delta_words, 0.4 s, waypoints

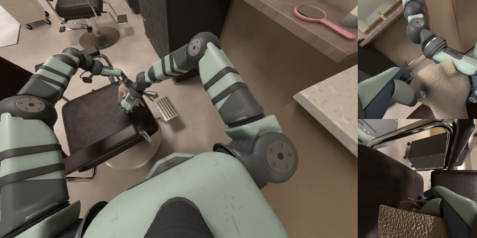R -270 555 330, -48 85 23, -45 -2 -89, 3, tips 14 35 103, 18 50 105, 4 51 105, -11 47 103. L -285 478 414, 12 98 -17, -86 2 -52, 9, tips 13 -29 104, 18 -51 106, 4 -50 105, -11 -47 103. Camera 631, 0 90 43, 100 0 0

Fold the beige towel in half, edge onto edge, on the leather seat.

R right 10 up 15 near 1 tipnear 4 cw 8 tipright 7 close 3t500511496i500491497m500497499r500499500 L right 19 down 2 away 12 tipaway 3 tipleft 2 close 9t502480492i499513495m500505498r500502499
